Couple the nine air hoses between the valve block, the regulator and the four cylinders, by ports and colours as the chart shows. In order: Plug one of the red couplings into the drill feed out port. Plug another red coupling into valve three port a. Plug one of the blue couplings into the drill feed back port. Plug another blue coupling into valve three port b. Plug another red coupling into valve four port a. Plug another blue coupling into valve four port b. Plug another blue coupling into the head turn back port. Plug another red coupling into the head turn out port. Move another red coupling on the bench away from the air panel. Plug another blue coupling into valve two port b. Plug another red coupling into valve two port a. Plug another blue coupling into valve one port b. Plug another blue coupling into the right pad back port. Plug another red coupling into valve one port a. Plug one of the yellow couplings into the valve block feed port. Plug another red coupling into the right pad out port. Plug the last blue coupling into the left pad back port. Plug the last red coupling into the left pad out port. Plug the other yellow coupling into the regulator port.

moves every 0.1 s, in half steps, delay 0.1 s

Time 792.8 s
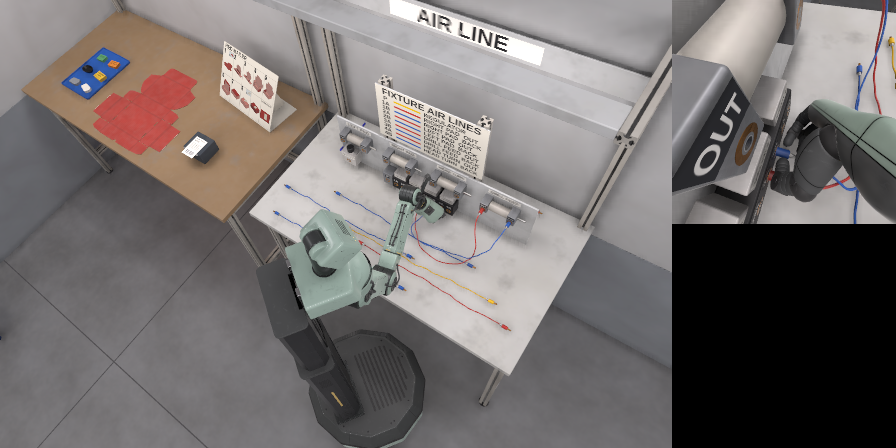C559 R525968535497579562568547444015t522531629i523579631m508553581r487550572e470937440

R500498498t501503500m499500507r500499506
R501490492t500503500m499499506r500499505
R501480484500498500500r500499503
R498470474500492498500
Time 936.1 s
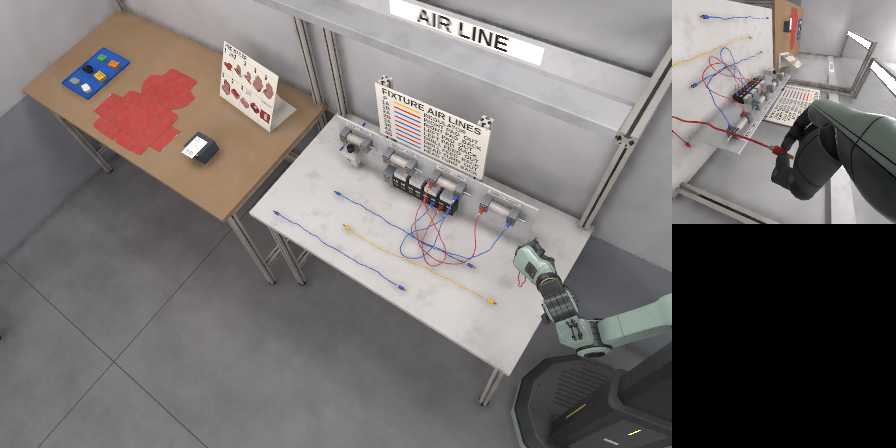C559 R595856420554551567422500563000t523541628i525565631m508554576r487552567e626900364

R509486505506502497500t501509496i502490494
Rt501506498i501494496
Rt501504499i501495497
hold
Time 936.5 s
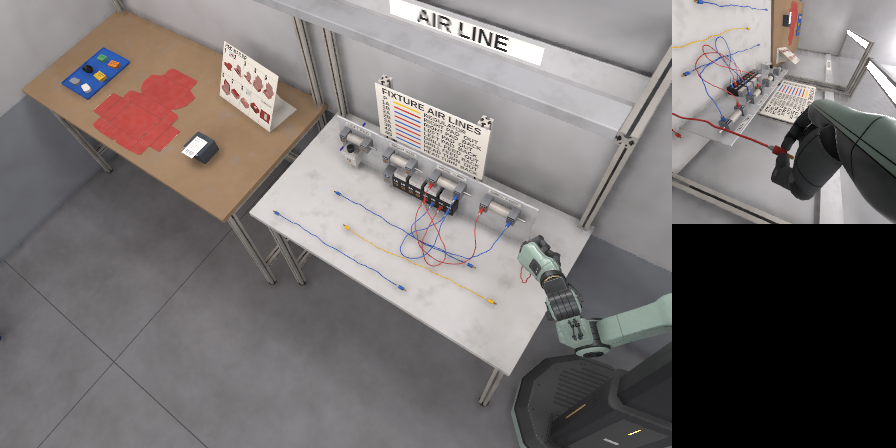C559 R597853421555548568423499564000t523541629i525566631m508554576r487552567e626900364

hold
hold
B500500501
B500500503
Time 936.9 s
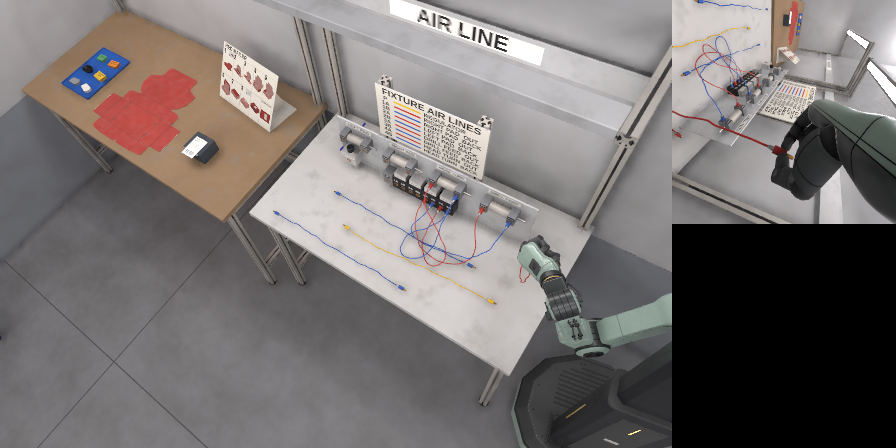C559 R597853421556548568423499564000t523540629i525566631m508554576r487552567e626900364

B500500505
B500500507
B500500509
B500500511
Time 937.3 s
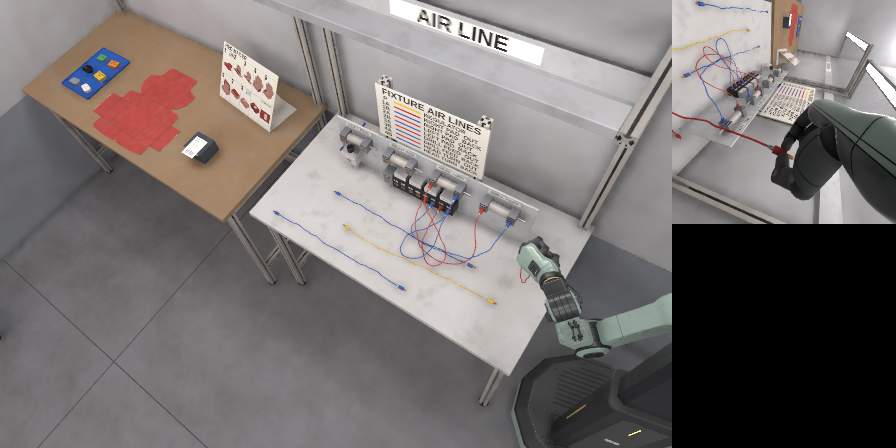C559 R596853420554548569422499562000t523540629i525566631m508554576r487552567e626900363

B500500512
B500500514
B500500516
B500500517
